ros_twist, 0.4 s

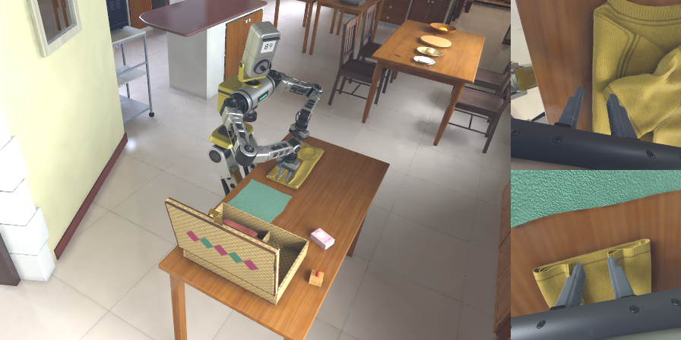R 354 -163 36, -13 0 -99, -99 0 13, 34. L 279 146 42, -13 0 -99, 96 -25 -12, 34. Base. Camera 934 -1698 1287, -35 72 -60, 87 49 8

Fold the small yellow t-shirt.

right_twist: {linear: {x: -0.003, y: 0.000, z: 0.001}, angular: {x: 0.01, y: 0.01, z: 0.00}}
right_gripper: {position: 0.034}
left_twist: {linear: {x: -0.003, y: 0.001, z: 0.001}, angular: {x: 0.00, y: 0.00, z: 0.00}}
left_gripper: {position: 0.034}
cmd_vel: {linear: {x: 0.000, y: 0.000}, angular: {z: 0.000}}
